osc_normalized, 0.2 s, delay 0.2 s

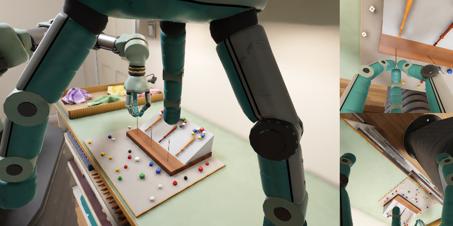R 329 -170 361, 0 0 -100, -57 82 0, 142, tips 0 -82 147, 71 41 147, -71 41 147. L 403 418 129, 0 0 -100, 91 -42 0, 4, tips 0 11 146, 9 -5 146, -8 -5 146. Base. Camera 299 -282 448, 29 87 -41, 95 -29 7

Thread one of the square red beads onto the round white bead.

[0.000, 0.000, 0.000, 0.000, 0.000, 0.000, -1.00, 0.000, 0.000, 0.000, 0.000, 0.000, 0.000, 0.000, 0.000, 0.000, 0.007, 0.005, -0.022, 0.000, 0.000, 0.000, 1.00, 0.000, 0.000, 0.000, -0.008, 0.002, -0.002, -0.002, -0.002, 0.008, 0.000, 0.000, 0.000]
